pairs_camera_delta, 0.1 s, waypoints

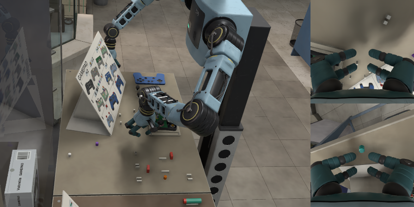R -254 -155 1970, -17 92 36, 97 22 -9, 22, tips 19 -19 109, 19 19 109, -19 19 109, -19 -19 109. L -61 122 1581, -20 69 69, -89 18 -43, 22, tips 19 19 109, 19 -19 109, -19 -19 109, -19 19 109. Base. Camera 1069, 12 -80 -58

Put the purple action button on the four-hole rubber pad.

R: position x=+0 y=+0 z=+0 rotation rx=-0.1 ry=-0.1 rz=+0.1 grip=+1 thumb thumb_x=+0 thumb_y=+0 thumb_z=+0 index index_x=+0 index_y=+0 index_z=+0 middle middle_x=+0 middle_y=+0 middle_z=+0 ring ring_x=+0 ring_y=+1 ring_z=+1 | L: position x=-25 y=+20 z=-35 rotation rx=+0.2 ry=+4.6 rz=+4.0 thumb thumb_x=+0 thumb_y=+0 thumb_z=+0 index index_x=+0 index_y=+0 index_z=+0 middle middle_x=+0 middle_y=+0 middle_z=+0 ring ring_x=+0 ring_y=+0 ring_z=+0 | base forward=+0 left=+1 turn_left=+0.0
